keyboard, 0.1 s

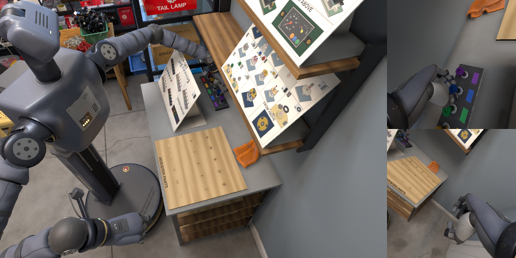R -177 730 164, 0 100 1, 93 0 38, 11, tips 17 28 107, 17 66 108, 6 43 74, -10 40 66, -21 39 60. L 145 1014 1010, -13 99 5, -92 -14 37, 20, tips 14 -30 124, 23 -64 125, 6 -65 125, -10 -41 57, -21 -41 52. Base. Camera 1082, -1 81 58, 100 1 0

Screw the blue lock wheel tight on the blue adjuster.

L> r1 e9 x15 little -1 -1 -1
